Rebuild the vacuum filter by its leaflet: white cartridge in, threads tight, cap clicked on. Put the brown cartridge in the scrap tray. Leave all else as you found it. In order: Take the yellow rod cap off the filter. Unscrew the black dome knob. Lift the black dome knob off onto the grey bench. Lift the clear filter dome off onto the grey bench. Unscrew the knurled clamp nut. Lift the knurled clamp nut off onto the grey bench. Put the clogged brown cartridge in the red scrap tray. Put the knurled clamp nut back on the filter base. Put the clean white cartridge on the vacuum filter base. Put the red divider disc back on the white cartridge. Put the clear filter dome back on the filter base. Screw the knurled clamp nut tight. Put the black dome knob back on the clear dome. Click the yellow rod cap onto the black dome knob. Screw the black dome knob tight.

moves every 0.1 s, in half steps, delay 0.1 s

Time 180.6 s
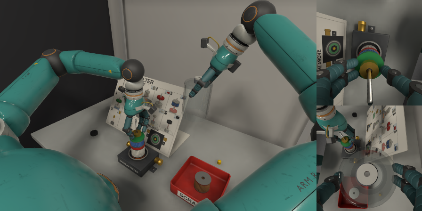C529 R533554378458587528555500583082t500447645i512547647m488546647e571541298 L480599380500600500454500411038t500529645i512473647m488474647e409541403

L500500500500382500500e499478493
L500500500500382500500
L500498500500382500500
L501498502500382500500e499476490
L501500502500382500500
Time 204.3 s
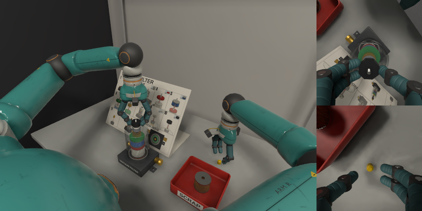C529 R563627373500600500488500599037t500473645i512527647m488526647e575564300 L479587380500600500401500487029t500524645i512478646m488479646e411547404

R500530500t500504500i500495500m500495500 L500498500500436500500t500502500i500497500m500497500
R500526500t500504500i500495500m500495500 L502498499500406500500t500503500i500496500m500495500
R500516497t500504500i500495500m500495500 L502500499498392501500t500504500i500496500m500494500e495476494
Rt500504500i500495500m500495500 L502502499498390501500t500504499i500496500
Rt500504500i500495500m500495500 L502500499501390502500t500503500
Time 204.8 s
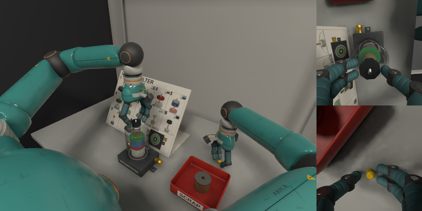C529 R563633373500600500488500599024t500478645i512520647m488520647e575567300 L480587380500600500436500423039t500529646i512473646m488473646e410543403

Rt500504500i500495500m500495500 L500500500501390502500t500501500
Rt500504500i500495500m500495500 L500500500500388500500i500499501m500499501e492478494
Rt500504500i500495500m500495500 L500500500500390500500
Rt500504500i500495500m500494500 L502500499500390500500
Rt500504500i500495500m500494500 L501502502500390500500e496478493
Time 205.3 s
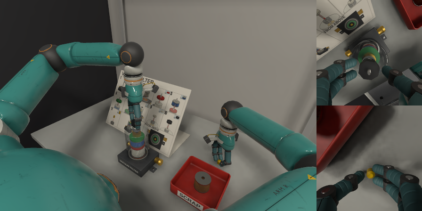C529 R563633373500600500488500599013t500483645i512514647m488513647e575567300 L480587380500600500524500403043t500531645i512470647m488471647e409538402

Rt500504500i500495500m500494500 L501500502501390502500
Rt500500501i500495500m500494500 L500500500501390502500
Rt500501499i500498499m500498499 L500502500500390500500e494476490
Rt500505497i500497498m500496497e501496502 L501500502500390500500
R500500500t500507497 L500498500500390500500
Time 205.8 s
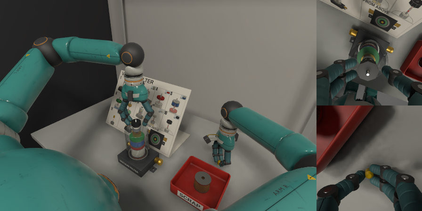C529 R563633373500600500488500599006t500485646i512509647m488508648e575567300 L480587380500600500596500471043t500531645i512470647m488471647e408532399

Rm500496498 L500496500501390502500
Ri500497499 L498502501500390503500
L498500501500390500500
R500494500i500496499 L498500501500390500500
R500486500 L500500500501390502500e498474486
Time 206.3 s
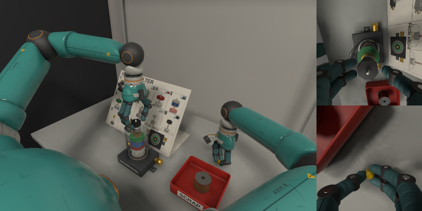C529 R563633373500600500488500599005t500487645i512509646m488508647e575566300 L480587380500600500566500575043t500531645i512470647m488471647e407526397

R500474500 L500500500501390502500
R500468500 L500500500501390502500
R500472500 L497502500500390500500
R500480500 L497500500500390500500e499472480
R500490500 L499500498500388500500
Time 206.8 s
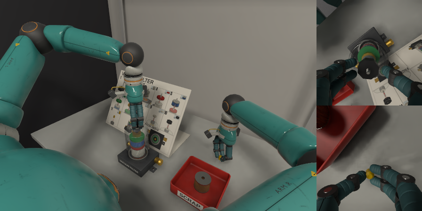C529 R563627373500600500488500599005t500487645i512509647m488508647e575564300 L480587380500600500470500595043t500531645i512470647m488471647e407520393

L500500500501396502500
L500500500501436502500
L500500500500478500500
hold
hold
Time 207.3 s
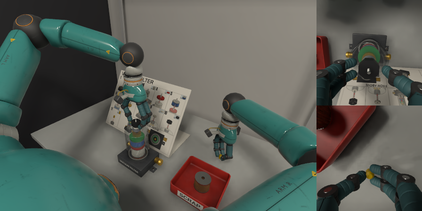C529 R563626373500600500488500599005t500487645i512509647m488508647e575563300 L480587380500600500421500561043t500531645i512470647m488471647e407515389

Lt500495500i500506500m500506500
hold
L500500500500502500500m500506500
Lt500495500i500506500m500506500
L500500500500502500500t500495500i500506499m500506499
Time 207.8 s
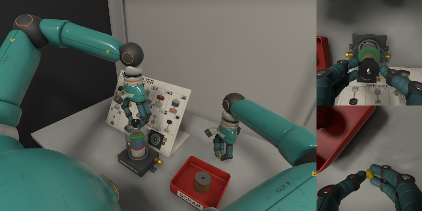C529 R563626373500600500488500599005t500487645i512509647m488508647e575563300 L480587380500600500422500562033t500526645i512475647m488476647e407515389

L500500500500506500500i500501499m500501499
L498500501500512500500t500493498i500507498m500506498
L498500501500526500500t500485495i500513496m500512496
L501500502500560500500t500479491i500519494m500519494
L501500502500592500500t500480492
